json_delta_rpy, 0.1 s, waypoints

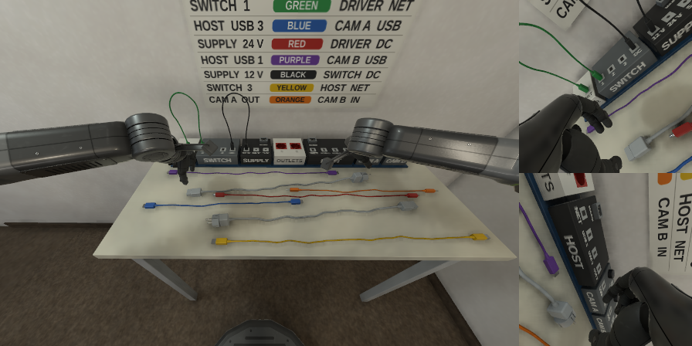R 593 -333 109, 8 -65 -76, 99 10 2, 26, tips 15 19 124, 15 75 126, 6 44 74, -10 40 66, -21 39 59. L 537 220 96, -1 14 -99, -100 -8 0, 41, tips 15 -19 124, 24 -75 125, 6 -75 125, -10 -40 66, -22 -39 60. Base. Head 0 35. Camera 164 0 467, 71 0 -70, 0 -100 0

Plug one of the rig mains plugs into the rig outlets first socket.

{"right": {"position": {"x": 5.0, "y": -5.0, "z": -35.0}, "rotation": {"roll": -9.9, "pitch": 0.0, "yaw": 0.7}, "grip": 0.26, "thumb": {"thumb_x": 0.2, "thumb_y": -0.1, "thumb_z": 0.0}, "index": {"index_x": -0.1, "index_y": 0.0, "index_z": 0.0}, "middle": {"middle_x": -0.1, "middle_y": -0.6, "middle_z": -0.5}, "ring": {"ring_x": -0.1, "ring_y": 0.0, "ring_z": 0.1}, "little": {"little_x": -0.4, "little_y": 0.5, "little_z": -0.8}}, "left": {"position": {"x": 0.0, "y": 10.0, "z": -35.0}, "rotation": {"roll": 5.4, "pitch": 0.7, "yaw": 0.6}, "grip": 0.43, "thumb": {"thumb_x": 0.1, "thumb_y": 0.2, "thumb_z": 0.0}, "index": {"index_x": 0.1, "index_y": -0.2, "index_z": 0.0}, "middle": {"middle_x": 0.0, "middle_y": -0.2, "middle_z": 0.1}, "ring": {"ring_x": -0.1, "ring_y": -0.2, "ring_z": -0.1}, "little": {"little_x": 0.7, "little_y": 0.0, "little_z": -0.2}}, "head": {"pan": 0.0, "tilt": -0.5}}
